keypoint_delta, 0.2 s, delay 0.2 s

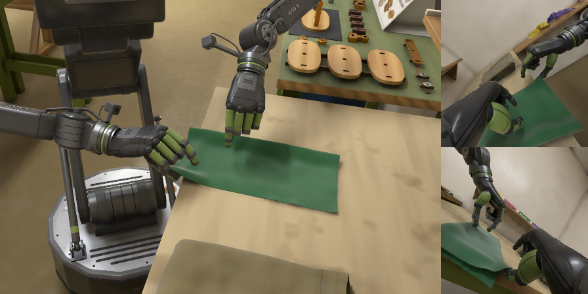R -39 548 621, 74 64 -20, 62 -77 -16, 27, tips 15 18 124, 15 76 125, 6 44 75, -10 40 66, -21 39 60. L 53 535 707, -12 97 -23, 13 25 96, 14, tips 15 -27 125, 15 -67 125, 6 -44 74, -10 -40 66, -21 -39 60. Base. Camera 1383, 4 62 78, 100 -6 0

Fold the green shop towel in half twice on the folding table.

R502499512503496499497503501t500500500m500500500r500500500l500500500 L471501508500499497501501505t500500500i500500500m500500500r500500500l500500500
